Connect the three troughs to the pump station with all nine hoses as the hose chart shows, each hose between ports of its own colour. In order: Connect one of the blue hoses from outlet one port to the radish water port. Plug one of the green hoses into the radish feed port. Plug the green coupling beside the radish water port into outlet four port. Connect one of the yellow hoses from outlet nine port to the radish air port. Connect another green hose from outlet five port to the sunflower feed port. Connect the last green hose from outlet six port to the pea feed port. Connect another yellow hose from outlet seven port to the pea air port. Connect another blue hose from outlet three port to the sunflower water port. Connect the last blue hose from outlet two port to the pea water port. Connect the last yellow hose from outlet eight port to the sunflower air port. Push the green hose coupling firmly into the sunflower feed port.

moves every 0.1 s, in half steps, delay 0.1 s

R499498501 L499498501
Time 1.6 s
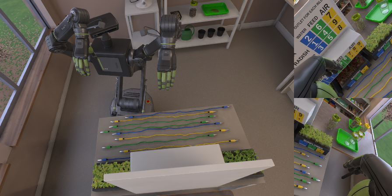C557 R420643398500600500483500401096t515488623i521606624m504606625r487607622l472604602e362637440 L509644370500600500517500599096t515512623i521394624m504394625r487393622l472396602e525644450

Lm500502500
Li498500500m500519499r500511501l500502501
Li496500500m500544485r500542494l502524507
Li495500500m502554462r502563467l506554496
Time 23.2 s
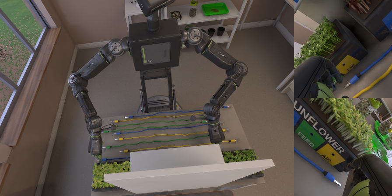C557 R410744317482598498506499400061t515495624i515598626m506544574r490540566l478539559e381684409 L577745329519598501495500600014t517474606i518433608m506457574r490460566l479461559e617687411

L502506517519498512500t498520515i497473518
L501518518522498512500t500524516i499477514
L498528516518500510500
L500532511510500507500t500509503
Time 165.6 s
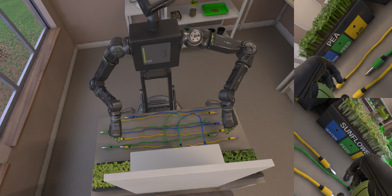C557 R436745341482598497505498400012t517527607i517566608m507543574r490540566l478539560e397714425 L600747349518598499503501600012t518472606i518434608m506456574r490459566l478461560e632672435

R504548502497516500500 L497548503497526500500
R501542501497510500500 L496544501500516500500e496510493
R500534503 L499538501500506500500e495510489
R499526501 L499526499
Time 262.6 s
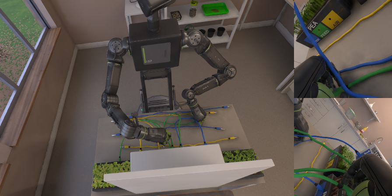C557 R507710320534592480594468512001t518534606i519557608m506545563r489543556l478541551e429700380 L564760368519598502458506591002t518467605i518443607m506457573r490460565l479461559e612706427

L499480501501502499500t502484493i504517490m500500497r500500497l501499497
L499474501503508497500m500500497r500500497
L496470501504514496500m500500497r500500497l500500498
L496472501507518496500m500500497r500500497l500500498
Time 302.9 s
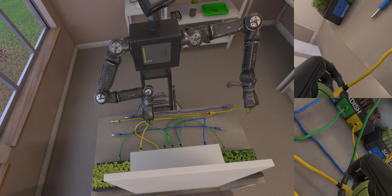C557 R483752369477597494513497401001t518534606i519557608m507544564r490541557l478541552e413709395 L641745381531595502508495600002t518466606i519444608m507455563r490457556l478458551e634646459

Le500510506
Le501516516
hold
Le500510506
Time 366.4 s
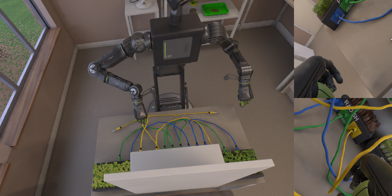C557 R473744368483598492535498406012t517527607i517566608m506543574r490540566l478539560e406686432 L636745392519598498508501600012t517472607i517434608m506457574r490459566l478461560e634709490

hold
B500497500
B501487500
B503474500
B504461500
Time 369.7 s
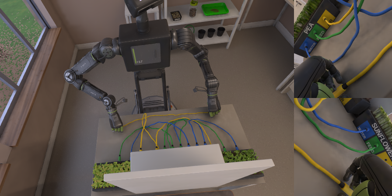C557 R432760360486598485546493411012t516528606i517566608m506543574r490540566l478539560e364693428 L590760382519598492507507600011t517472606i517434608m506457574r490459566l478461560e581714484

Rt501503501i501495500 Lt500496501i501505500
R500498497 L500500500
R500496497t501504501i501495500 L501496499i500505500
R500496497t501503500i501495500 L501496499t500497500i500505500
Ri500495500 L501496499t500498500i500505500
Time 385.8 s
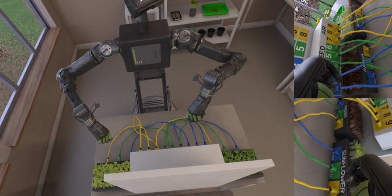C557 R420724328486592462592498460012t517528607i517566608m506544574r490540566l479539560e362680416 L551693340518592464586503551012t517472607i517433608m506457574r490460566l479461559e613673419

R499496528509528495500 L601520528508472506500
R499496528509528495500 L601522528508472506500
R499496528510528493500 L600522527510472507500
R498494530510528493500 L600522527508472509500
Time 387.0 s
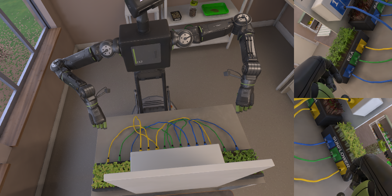C557 R419712349483598490551499414012t517528607i517566608m506544574r490540566l479539560e356668425 L609706360517598492539500592012t517472607i517433608m506457574r490460566l479461559e620644459

R500510508 L496528507
R497514503 L497520503
R497504500
R499500501
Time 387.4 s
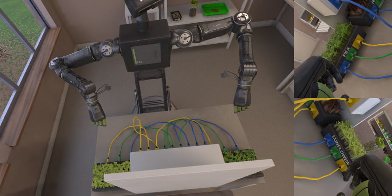C557 R419711352483598491548500412012t517528607i517566608m506544574r490540566l479539560e356667426 L609712363518598493537500593012t517472607i517433608m506457574r490460566l479461559e620644460

L499498501
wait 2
R497500500
R496500498
hold
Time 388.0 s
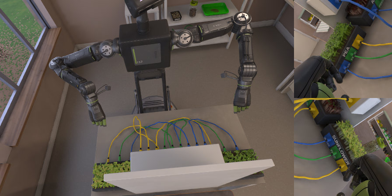C557 R418711352483598491548500412012t517528607i517566608m506544574r490540566l479539560e356667426 L609712363518598493537500593012t517472607i517433608m506457574r490460566l479461559e620644460

hold
hold
R503502494496494501500t500498500i500502500
R509508489493484504500
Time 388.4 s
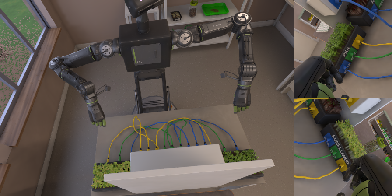C557 R418711351483598491549500413012t517528607i517566608m506544574r490540566l479539560e356667426 L609712363518598493537500593012t517472607i517433608m506457574r490460566l479461559e620644460

R512514483491476508500i500501500
R515516478490472510500
R516516474490470510500
R518518475488468508500
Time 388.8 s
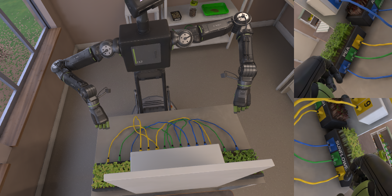C557 R421714346480596480564498423014t517526607i517568608m506544574r490540566l479539560e357671424 L609712363518598493537500593012t517472607i517433608m506457574r490460566l479461559e620644460

R516520476487468510500
R515520475487468510500
R518520472487468510500
R516520471488468508500
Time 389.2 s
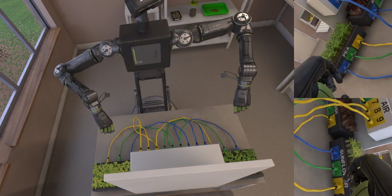C557 R425719340479592467581497441014t517526607i517568608m506544574r490540566l479539560e359676421 L609712363518598493537500593012t517472607i517433608m506457574r490460566l479461559e620644460

R518520469487468507500
R518520469487468507500
R519524468487468507500
R519524465487468507500
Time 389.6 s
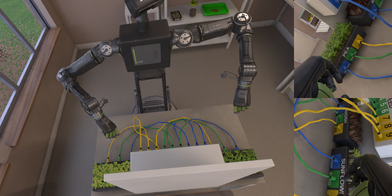C557 R429724332483587454593498462014t517526607i517568608m506544574r490540566l479539560e362681417 L609712363518598493537500593012t517472607i517433608m506457574r490460566l479461559e620644460

R521526461486468505500
R521530458486466502500
R522536454486466502500
R522542451486468502500
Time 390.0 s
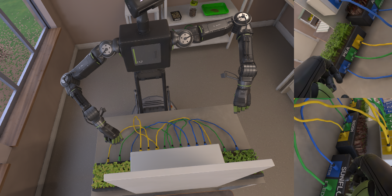C557 R435730323493582443599498486014t517526607i517568608m506544574r490540566l479539560e367686411 L609712363518598493537500593012t517472607i517433608m506457574r490460566l479461559e620644460

R520552454487472501500
R515556461490478501500
R509550475493486501500
R503536486
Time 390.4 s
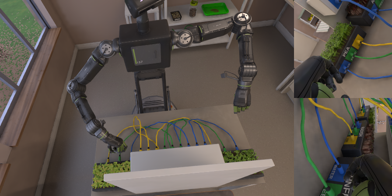C557 R439741312504577436600499505014t517526607i517568608m506544574r490540566l479539560e375693404 L609712363518598493537500593012t517472607i517433608m506457574r490460566l479461559e620644460

R497518494
hold
hold
hold
hold
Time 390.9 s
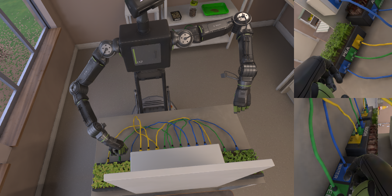C557 R440745311504576435600499506014t517526607i517568608m506544574r490540566l479539560e377696403 L609712363518598493537500593012t517472607i517433608m506457574r490460566l479461559e620644460

Rt500502500i500499500
Rt500504499i500496499m500500499
Rt500502500i500497500m499500500
Rt500504498i501496498m500500499r500500499l500501499
R499502501t500499500i500500501m500500501r500500501l500501500
R499520501500498500500t500503499i500496499m500500499r500500499l500500499
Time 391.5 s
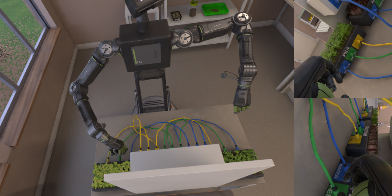C557 R440745311504576435600499506009t517530606i518565607m506543574r490540565l479539559e377696403 L609712363518598493537500593012t517472607i517433608m506457574r490460566l479461559e620644460

R499538501t500498501i500501501m500500501r500500501l500500501
R499530501t500499501
hold
hold
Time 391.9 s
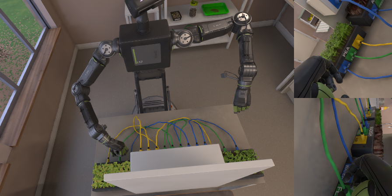C557 R439751311505576435600499507009t517529606i518564607m506543574r490540566l478539560e379699403 L609712363518598493537500593012t517472607i517433608m506457574r490460566l479461559e620644460

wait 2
Rt500505500i500495500
R497498500
Ri500495500
Rt500502500i500495500
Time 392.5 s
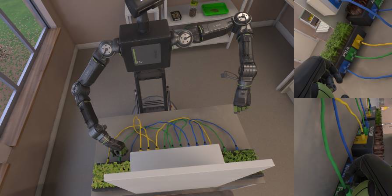C557 R439751311505576435600499507005t517533607i518561608m506543574r490540566l478539560e379699403 L609712363518598493537500593012t517472607i517433608m506457574r490460566l479461559e620644460

Ri501495500
Rt500502500i501495500
Rt500503500i501495500
Ri500495500
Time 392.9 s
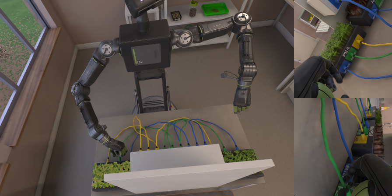C557 R439751311505576435600499507000t517535607i519556608m506543574r490540566l478539560e379699403 L609712363518598493537500593012t517472607i517433608m506457574r490460566l479461559e620644460

Rt500503498i500496498r500500499l501500499
Rt501512493i502488492m500500497r500500497l501500498
Rt503520487i505481486l501500497
Rt504523485i505479484m500500497r500500497
Rm500500497r500500497l501500497
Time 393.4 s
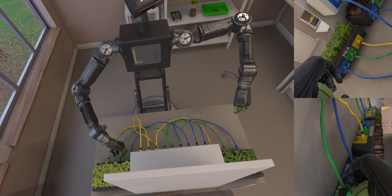C557 R439751311505576435600499507000t518537606i520553608m506543572r490540564l479539558e379699403 L609712363518598493537500593012t517472607i517433608m506457574r490460566l479461559e620644460

Rt503523484i505479484m500500497r500500497
R500496500t503524483i505479483m500500497r500500497l500500498
R500496497m500500497r500501497l500500498
R500496492t503523484m500500497l500500498
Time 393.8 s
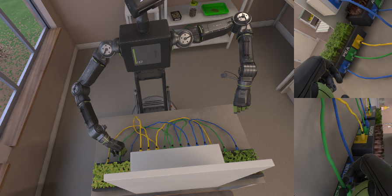C557 R439751310505576435600499507000t518537606i519553607m506544568r490540560l479539555e379699403 L609712363518598493537500593012t517472607i517433608m506457574r490460566l479461559e620644460

R500496486m500500497r500501497l500501498
R499496479m500500497l500501498
R498494474i505479485m500501498r500501498
R499494473t503523486l500501499
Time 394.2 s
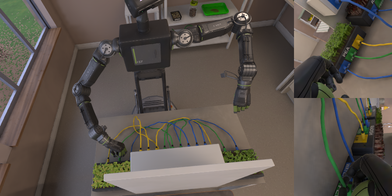C557 R439751309505577436600499507000t518537604i519553606m507544564r490541557l478540552e381699402 L609712363518598493537500593012t517472607i517433608m506457574r490460566l479461559e620644460

R499494473m500501499r500502499
R498494474
R498492477i505479486
hold
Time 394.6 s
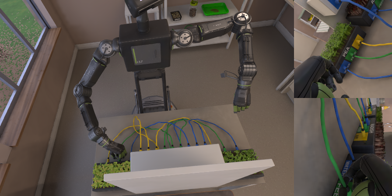C557 R440752307505577436600499507000t519538604i519552605m507545563r490543556l478541551e383700400 L609712363518598493537500593012t517472607i517433608m506457574r490460566l479461559e620644460

hold
R499490484t502522487i504480487
R497490491t502516493i503487493m500500502r500499502l500500501
R497492500t500502499i500501499m500499505r500499504l500499503
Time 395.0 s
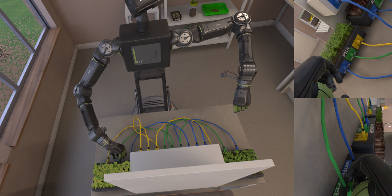C557 R440752307505576436600500507000t519538604i520552605m507545563r490543556l478541551e383700400 L609712363518598493537500593012t517472607i517433608m506457574r490460566l479461559e620644460

R498494507t499493503i498511502m500499509r500497507l500499505
R498494507t499491504i498512502m500499505r500498507l501499504
R500496506t499490504i498511502
R498498504500500500500t500496500i500504501m500500502l500500502
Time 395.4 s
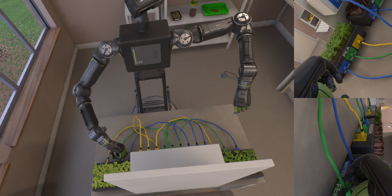C557 R440751308505576435600499507008t518530607i518564608m507544570r490540564l478540556e381700401 L609712363518598493537500593012t517472607i517433608m506457574r490460566l479461559e620644460

Rt500500498m500500504r500500502
Ri500499500l500500502
R497500503l501499502
Rt500505500i500495500e497494497
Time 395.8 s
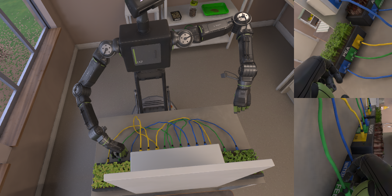C557 R440751308505576435600499507011t517528606i518566608m507543574r490540566l478540558e381700401 L609712363518598493537500593012t517472607i517433608m506457574r490460566l479461559e620644460

R499498501
Ri501495500
Ri501495500
Rt500501500i501495500
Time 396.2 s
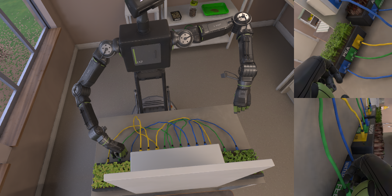C557 R440751308505576435600499507004t517533606i518560608m507543574r490540566l479539559e381699401 L609712363518598493537500593012t517472607i517433608m506457574r490460566l479461559e620644460

Rt500502500i500495500
Rt500503500i500495500
Rt500503500i500495499
Rt500499499i500499499
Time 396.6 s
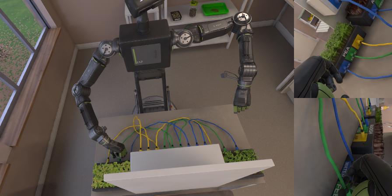C557 R440751308505576435600499507000t517535607i519554609m507543574r490540566l479539559e381699401 L609712363518598493537500593012t517472607i517433608m506457574r490460566l479461559e620644460

Rt501508496i502491495m500500499r500500498l500500499
Rt502516490i504484489m500500497r500500497l500500497
Rt503522486i505480484
Ri504480484m500500497r500500497l501500497
Rt503522486m500500497r500500497
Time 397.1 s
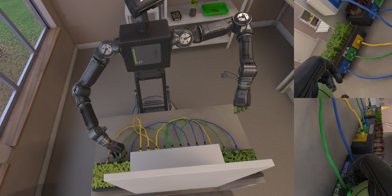C557 R440751308505576435600499507000t518537605i519552607m507543572r491540564l479539557e381699401 L609712363518598493537500593012t517472607i517433608m506457574r490460566l479461559e620644460

R499496501t503522485i505479484m500500497r500500497l501501498
R499496499m500500497r500500497l500500498
R499496493t503522485m500500497l500500498
R499496487m500500497r499501497l500500498
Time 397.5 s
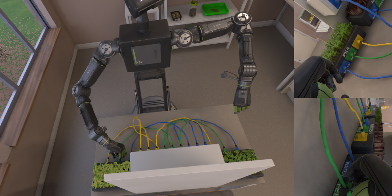C557 R439751308505576435600499507000t518537605i519552607m507544568r491540560l479540554e381699401 L609712363518598493537500593012t517472607i517433608m506457574r490460566l479461559e620644460

R499494484m500500497l500501498
R499494482
R498494477t503522487m500501498r500501499l500501499
R499492476i505479486l500501499
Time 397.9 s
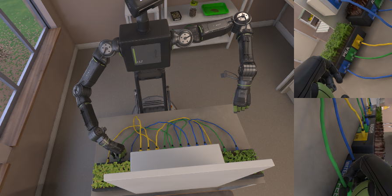C557 R439752307505576436600499507000t518538603i520552605m507544564r490541557l479540552e382699400 L609712363518598493537500593012t517472607i517433608m506457574r490460566l479461559e620644460

R498490477r500501499
R498490477t502521488i504480487r500501499
Rr500502499
hold
Rt502521489i504480488
R499490482t502519491i504482490r500500501l500500501
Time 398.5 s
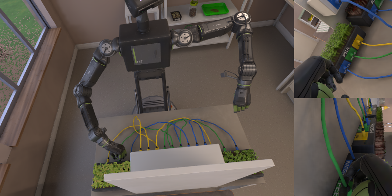C557 R440752307505576436600499507000t519538603i520552604m507545563r490543556l478541551e383700399 L609712364518598493537500593012t517472607i517433608m506457574r490460566l479461559e620644460

R498490486t500509497i501494497m500499504r500498503l500500503
R499490496t499496503i499508502m499500507r500499505l501498507
R498492507t499491505i498513503m499500509r500499505l500499505
R501494510t499490505i498513503m500500507
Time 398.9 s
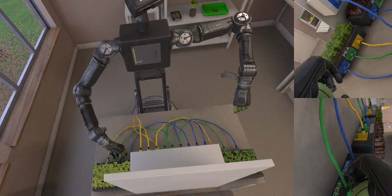C557 R439751307505576435600499507000t519536605i519556606m506544569r490542560l479540556e382699400 L609712363518598493537500593012t517472607i517433608m506457574r490460566l479461559e620644460

R500500511t499493501i498508501m500499504r500500502l500500502
Rt499499499i499502500m500500502r500500502
Rt500501499i500499500
Rr500500502
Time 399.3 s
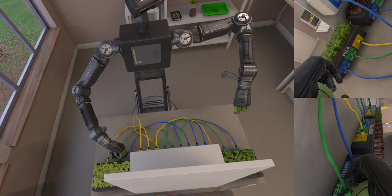C557 R440751308505576435600499507012t517528607i517566608m506544574r490541563l478540558e381699401 L609712363518598493537500593012t517472607i517433608m506457574r490460566l479461559e620644460

Rl501499501
hold
Rr500499501
R497498503
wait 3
Rt500505500i501495500
hold
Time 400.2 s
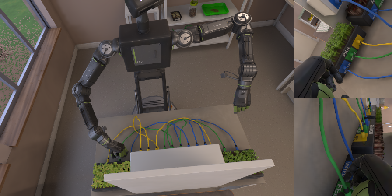C557 R439751308505576435600499507010t518529607i518565608m506544574r490540566l479539560e381699402 L609712363518598493537500593012t517472607i517433608m506457574r490460566l479461559e620644460

Ri500495500
Ri500495500
Ri500495500
Rt500502500i501495500
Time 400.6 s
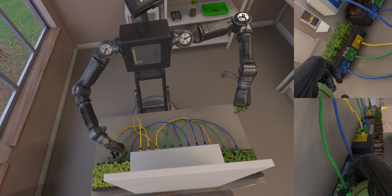C557 R439751308505576435600499507002t518534607i518559608m506544574r490540566l479539560e381699402 L609712363518598493537500593012t517472607i517433608m506457574r490460566l479461559e620644460

Rt500503500i501495500
Rt500503499i501495499
Rt500503500i501495499
Rt500503497i500495497m500500499
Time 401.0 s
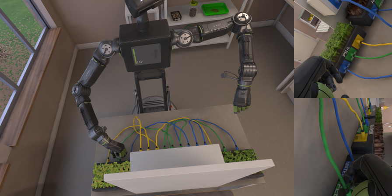C557 R439751308505576435600499507000t518536607i519553609m506544574r490540566l479539560e381699402 L609712363518598493537500593012t517472607i517433608m506457574r490460566l479461559e620644460

Rt501510494i502489493m500500497r500500497l500500498
R497498500t502515491i503485490
Rm500500497r500500497l501500497
Rt502515492m500500497r500500497
R499496499t502515492m500500497l501501497
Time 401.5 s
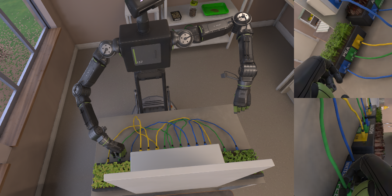C557 R439752308505576435600499507000t518537605i519551607m506544571r490540563l479539557e381699401 L609712363518598493537500593012t517472607i517433608m506457574r490460566l479461559e620644460

R499496496i503486491m500500497r500500497
R500494492m500500497l500500498
R502492487t501510495i502491494m500500497r499501497l500500498
R500490483t502513493i503489492m500500497l500500498
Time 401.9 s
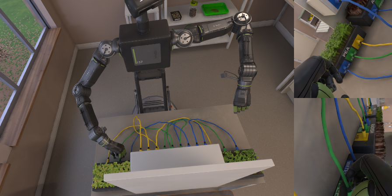C557 R439752308505576436600500507000t518540605i520548607m506544567r491540559l479540554e382699401 L609712363518598493537500593012t517472607i517433608m506457574r490460566l479461559e620644460

R500490483t502515491i503486489m500500497l500501498
R500490483t503518489i504484487m500501498r500501498
R499490479t503520488i504483486m500501498l500501499
R501490477t503522486i504481484r500501499l500501499
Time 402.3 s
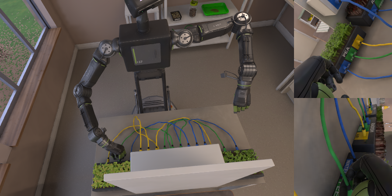C557 R439752306505576436600499507000t518540605i520549607m507544564r490541557l479540552e383700400 L609712363518598493537500593012t517472607i517433608m506457574r490460566l479461559e620644460

Rt504523484i505480482r500502499
hold
hold
Rt504523483i506479480
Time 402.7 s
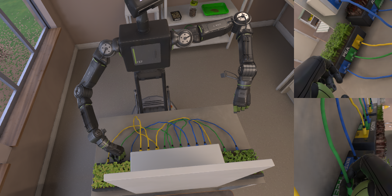C557 R439753304505576435600500507000t518541606i520549608m507545562r490543556l478541551e384700399 L609712363518598493537500593012t517472607i517433608m506457574r490460566l479461559e620644460

R501490499t503520485i504482483m500500501r500500501l500500501
R500496506t501507494i501496493m500500504r500498504
R498498510t500491501i499514499m500499509r500498507l501498505
Rt499485502i497520501m500498509r500498508l501498508
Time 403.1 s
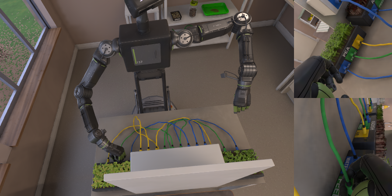C557 R439753304505576435600499507000t518541605i521549607m507545564r490543557l478541551e384700399 L609712363518598493537500593012t517472607i517433608m506457574r490460566l479461559e620644460

R500494506t499484502i495517501m500499505
R498486504i497509500m500500504r500499503
R500484500497500500500i499502500m500501504r500500502
R501492499492500500500t500499500m500500502
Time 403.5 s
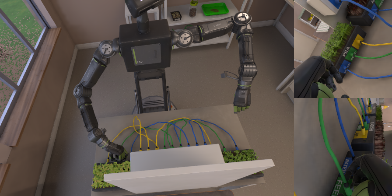C557 R439751305505576435600499507016t517525607i517569608m507543572r490540565l479539559e383700400 L609712363518598493537500593012t517472607i517433608m506457574r490460566l479461559e620644460

R503500500490500498500
hold
hold
hold
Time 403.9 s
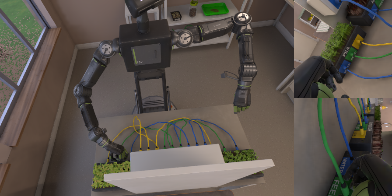C557 R440750305506572431600499507017t517524607i517569608m507543574r490541566l479539559e383700401 L609712363518598493537500593012t517472607i517433608m506457574r490460566l479461559e620644460

R499498501
Rt501505500i501495500
hold
Rt500504500i500495500
Rt500502500i500495500
Ri501495500
